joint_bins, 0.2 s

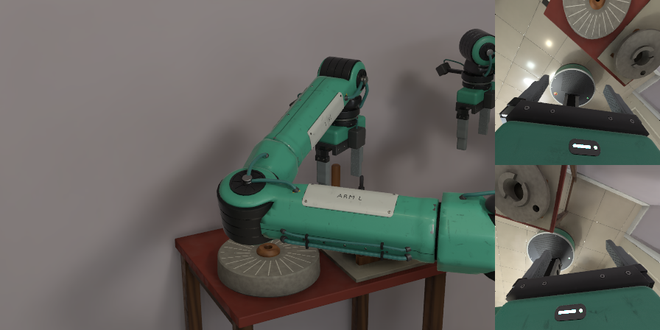R joints 48 75 -25 127 -84 115 -132, 408 -401 256, 0 0 -100, 0 -100 0, 110. L joints 90 21 -71 106 -85 108 -94, 500 29 281, 0 0 -100, 0 -100 0, 110. Torso joints 530. Camera -266 1311 921, 57 -73 -38, -80 -60 -3

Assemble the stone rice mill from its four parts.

128 128 128 128 128 128 128 162 128 128 128 127 128 128 128 255 128
